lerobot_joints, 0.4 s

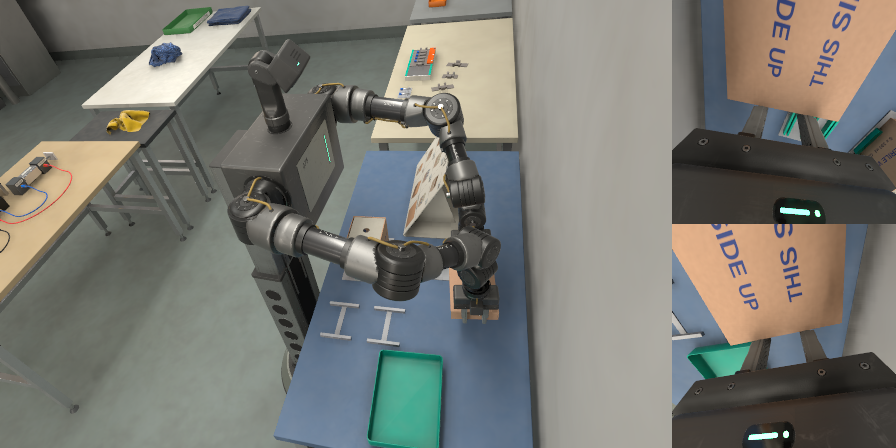R joints 88 16 -112 74 -68 4 49, 588 -171 125, 1 -1 -100, 98 18 0, 40. L joints 92 -3 -121 73 -60 10 -90, 552 29 124, 1 1 -100, -98 -19 -1, 40. Torso joints 883. Base. Camera 633 -904 1222, -34 64 -69, 93 32 -17
{"right_j1.pos": 88.1, "right_j2.pos": 15.5, "right_j3.pos": -111.7, "right_j4.pos": 74.2, "right_j5.pos": -68.4, "right_j6.pos": 3.6, "right_j7.pos": 49.2, "right_grip.pos": 36, "left_j1.pos": 92.2, "left_j2.pos": -3.3, "left_j3.pos": -121.5, "left_j4.pos": 73.4, "left_j5.pos": -60.4, "left_j6.pos": 10.0, "left_j7.pos": -90.4, "left_grip.pos": 37, "t1.pos": 882.7, "forward.pos": 0.0, "left.pos": 0.0, "turn_left.pos": 0.0}

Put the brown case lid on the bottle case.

{"right_j1.pos": 95.3, "right_j2.pos": 16.0, "right_j3.pos": -113.1, "right_j4.pos": 79.1, "right_j5.pos": -69.6, "right_j6.pos": 9.0, "right_j7.pos": 53.1, "right_grip.pos": 36, "left_j1.pos": 97.6, "left_j2.pos": -2.1, "left_j3.pos": -117.8, "left_j4.pos": 76.9, "left_j5.pos": -64.1, "left_j6.pos": 13.5, "left_j7.pos": -89.1, "left_grip.pos": 36, "t1.pos": 881.1, "forward.pos": 0.0, "left.pos": 0.0, "turn_left.pos": 0.0}
